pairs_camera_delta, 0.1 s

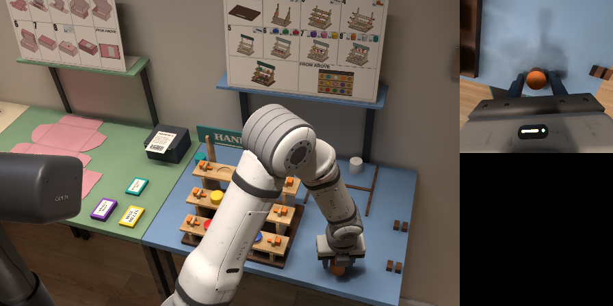R 277 283 1245, 11 60 80, 99 -7 -8, 52. Base. Camera 1090, -11 -75 -66

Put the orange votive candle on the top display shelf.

position x=+0 y=+0 z=+0 grip=-40 | base forward=+0 left=+0 turn_left=+0.0
